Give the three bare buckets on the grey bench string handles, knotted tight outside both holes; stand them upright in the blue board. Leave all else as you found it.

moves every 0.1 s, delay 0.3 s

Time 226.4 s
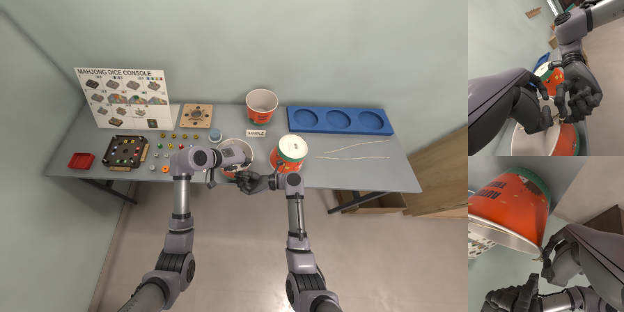C562 R495662319410465523461591486000t514542608i521549609m505544564r488542557l472539552e544651227 L500655324519597513410523462003t515466608i522441609m505456574r489460566l473463560e453645241 E500562

L492504505496487495500
L490506508494482493500
L490508508494480492500
L491510506495480493500
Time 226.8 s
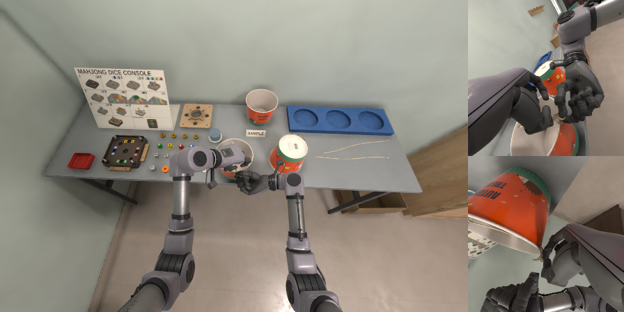C562 R495662319410464524461591486000t514542608i521549609m505544564r488542557l472539552e544651227 L499655324520597512413523457003t515466608i522441609m505456574r489460566l473463560e452646240 E500562

L494512503495483494500
L496513501496487495500
L498510501498491497500
L499506500499495498500
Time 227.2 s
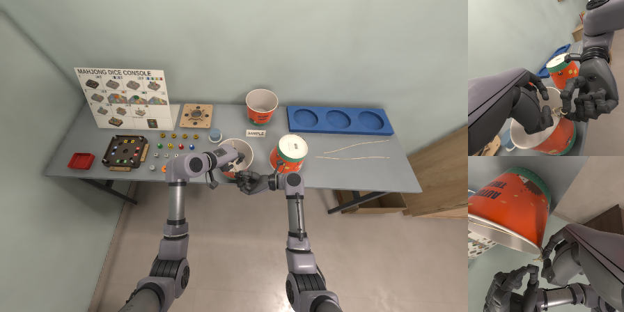C562 R495662319410464524461591486000t514542608i521549609m505544564r488542557l472539552e544651227 L495659328528595510433527431003t515466608i522441609m505456574r489460566l473463560e449649235 E500562

L500502500
hold
L500500500500500500500
hold
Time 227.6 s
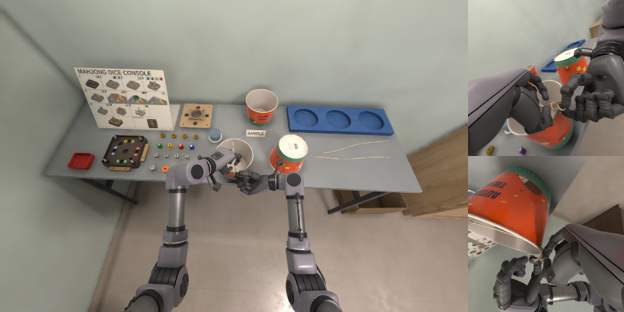C562 R495662319410464524461591486000t514542608i521549609m505544564r488542557l472539552e544651227 L494662328531594510443528423003t515466608i522441609m505456574r489460566l473463560e448649232 E500562

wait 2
L501500499
L501501497
L502501496
L502501496
L503501497
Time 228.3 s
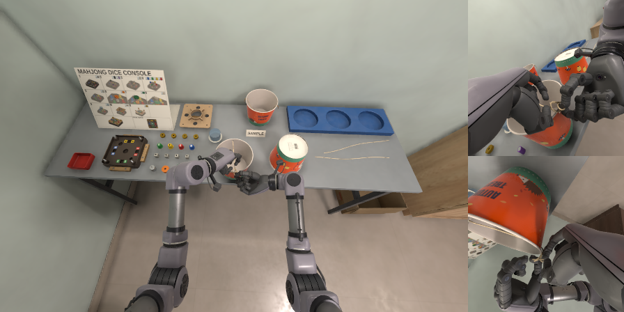C562 R495662319410464524461591486000t514542608i521549609m505544564r488542557l472539552e544651227 L494663328531594510443528423003t515466608i522441609m505456574r489460566l473463560e449650232 E500562

L503501497
L502501497
L501501497
hold
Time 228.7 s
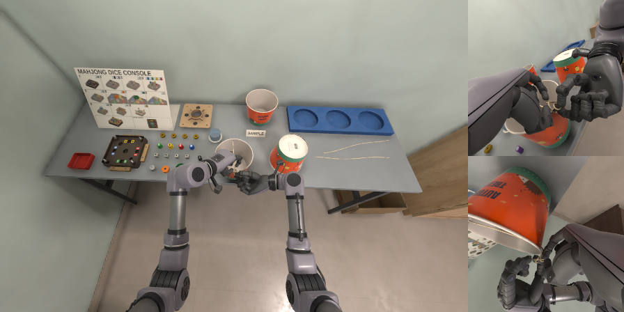C562 R495662319410464524461591486000t514542608i521549609m505544564r488542557l472539552e544651227 L495663326532594510443528423003t515466608i522441609m505456574r489460566l473463560e450650230 E500562

L500500499
hold
hold
L500499499
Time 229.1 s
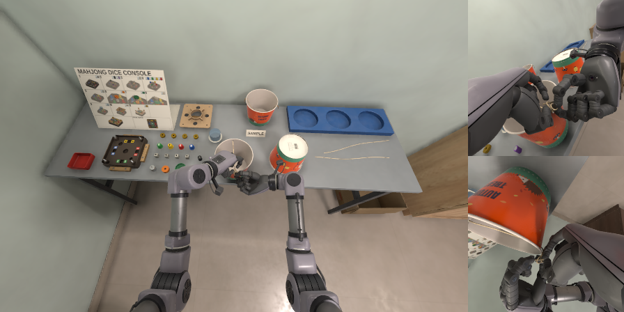C562 R495662319410464524461591486000t514542608i521549609m505544564r488542557l472539552e544651227 L496663325531594510443528423003t515466608i522441609m505456574r489460566l473463560e450650229 E500562

hold
hold
L500500499
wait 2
Lt500499500i500501500
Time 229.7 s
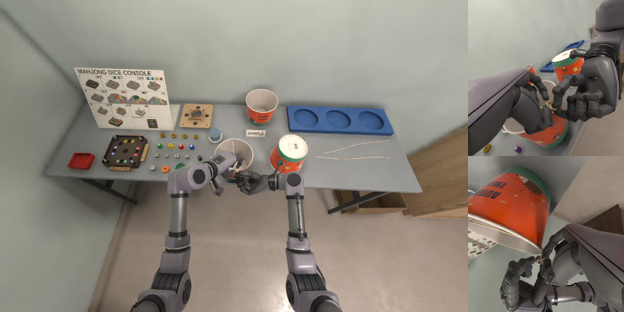C562 R495662319410464524461591486000t514542608i521549609m505544564r488542557l472539552e544651227 L496663325531594510443528423003t515466608i522441609m505456574r489460566l473463560e450650228 E500562

Lt500496500i500505500
hold
Lt500496500i500505500
Lt500497500i500505500
Lt500497500i500505500
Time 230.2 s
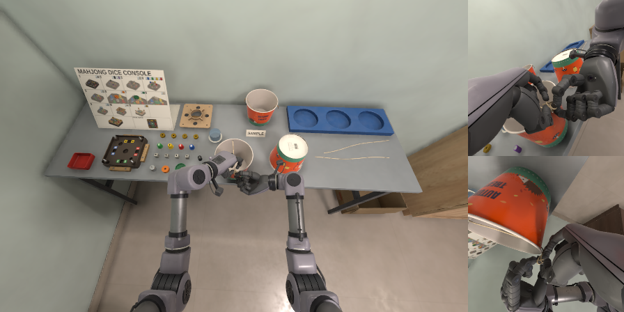C562 R495662319410464524461591486000t514542608i521549609m505544564r488542557l472539552e544651227 L496663324531594510443528423000t515464608i522444609m505456574r489460566l473463560e451650228 E500562

Lt500496500i500505499
Lt500496500i500505499
Lt500495499i500505498
Lt500499499i500501499
Lt501496498i500504497r500499499l500500499
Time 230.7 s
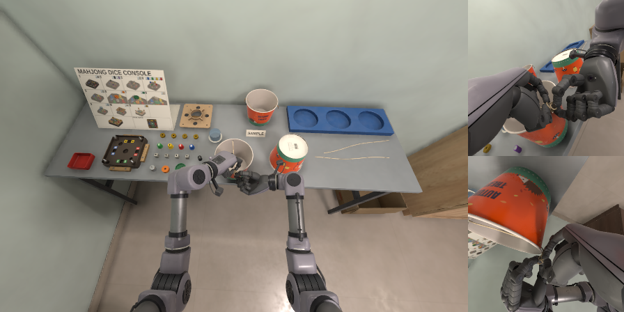C562 R495662319410464524461591486000t514542608i521549609m505544564r488542557l472539552e544651227 L496663324531594510443528423000t515461609i521449610m505456574r489460566l473463560e451650228 E500562

Lt501493496i499506495m500500497r500500497l500500498
Lt501492496i499508495l500500497
Lm500500497r500500497
Lm500500497r500500497l500500497
Lm500500497r500500497
Lm500500497r500500497l500500498
Lm500500497r500499497l500499498
Lm500500497l500499498
Lm500500497r500499498l500499498
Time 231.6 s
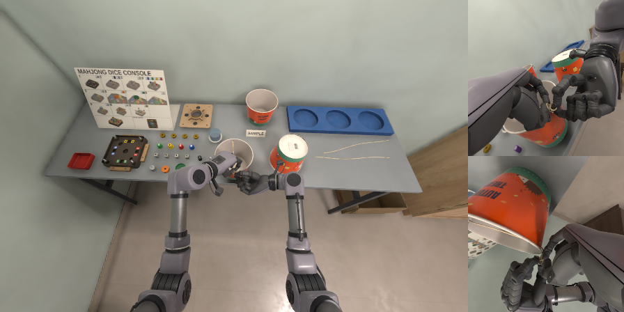C562 R495662319410464524461591486000t514542608i521549609m505544564r488542557l472539552e544651227 L496663324531594510443528423000t514459608i521452609m505456569r489460561l473463555e451650228 E500562

L499500501m500500497r500499498l500499498
L499499502m500499498
Lm500499498r500499499l500499499
Lr500499499l500499499
Lr500499499l500499499
hold
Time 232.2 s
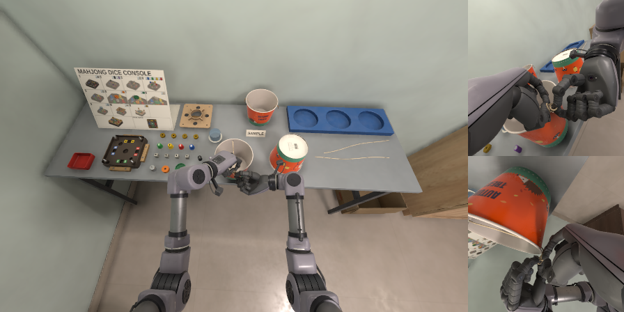C562 R495662319410464524461591486000t514542608i521549609m505544564r488542557l472539552e544651227 L496663325532594510443528423000t514459608i521452609m505456564r488458557l473461552e450650229 E500562

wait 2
Rt502503499i500497498m500500501r500500501
Rt501498499i500502499m500499504r500499504l500499503
Rt501493501i501509501m500498508r500498507l500498506
Rt501491501i501511501m500499508r500498507
Rt501492501i501510501m500500506r500499505l500499504
Rt500496500i500505500m500501503l500500502
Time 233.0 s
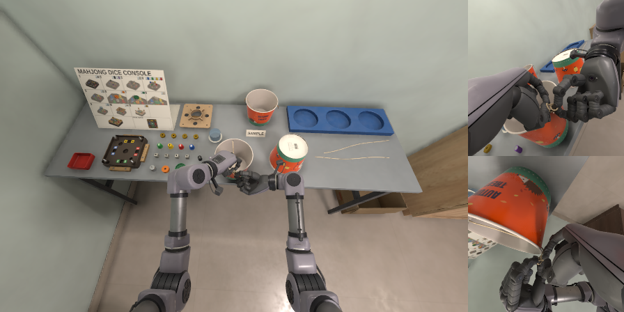C562 R495662319410464523461591486000t514539608i521552609m505543568r489541561l473538555e544651227 L496663325531594510443528423000t514459608i521452609m505455563r488457556l472460551e450650229 E500562

Ri500501500
hold
hold
Rt500501500
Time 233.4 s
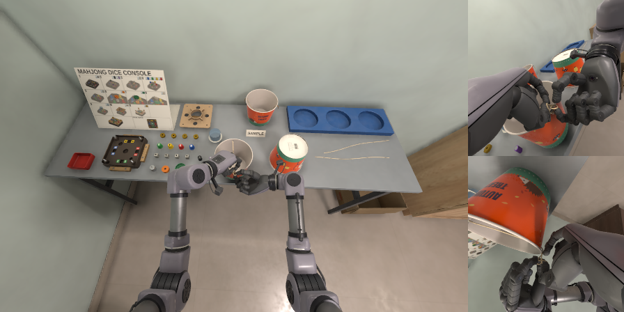C562 R495662319410464524461591486004t515533608i522560610m505544574r489540566l473538559e544651227 L496663325531594510443528423000t514459608i521452609m505455563r488457556l472460551e450650229 E500562

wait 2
R501501500
R503502499
R508502498501499500500 L500500500501501501500
R514502497504497499500 L501500499504504502500
R517500497509494497500 L502499498509511506500
R517494498515490495500 L504498497515519511500
R516490499520487493500 L504496496519526514500
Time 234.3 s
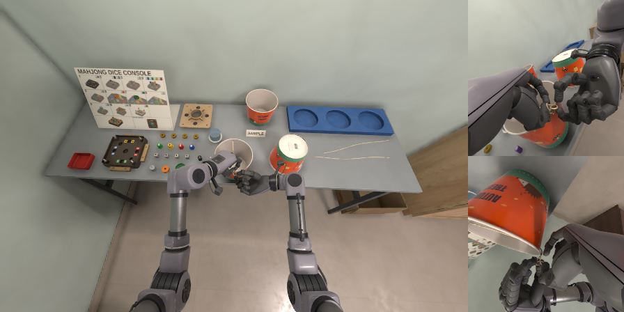C562 R497662318409464522461591487004t515533608i522560610m505544574r489540566l473538559e547651227 L495663325531595511442528424000t514459608i521452609m505455563r488457556l472460551e450650229 E500562

R516487499523485492500 L504496496522530516500
R514486500525483492500 L504497495524531517500
R513485501527482492500 L504498493526532517500
R510488504527482494500 L502499492527530515500
